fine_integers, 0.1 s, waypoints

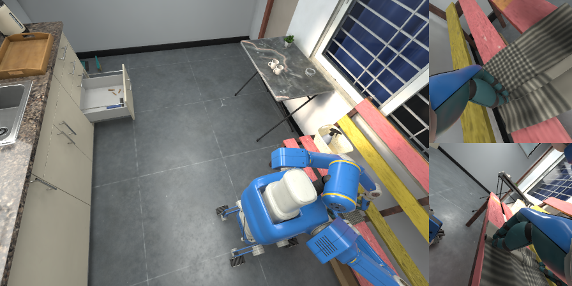R 398 -83 334, 8 37 -93, 21 90 38, 0, tips 15 38 125, 21 51 126, 4 54 125. L 609 -89 335, -6 37 -93, -14 92 37, 0, tips 14 -39 125, 22 -51 125, 4 -52 125. Base. Camera -544 -148 1683, 20 50 -84, 96 -28 6
39834,-8324,33369,3481,30218,5887,0,1456,3777,12522,2105,5147,12595,426,5372,12519,60926,-8851,33457,2354,-30486,-5880,0,1421,-3901,12494,2156,-5111,12538,402,-5220,12538,0,0,0

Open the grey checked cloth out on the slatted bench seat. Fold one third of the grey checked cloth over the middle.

39801,-8390,33359,3528,30550,4622,2479,1478,2579,12414,2110,6719,12616,427,6671,12524,60905,-8854,33456,2355,-30746,-4425,2552,1548,-2516,12446,2118,-6892,12609,408,-6619,12544,0,3,-2
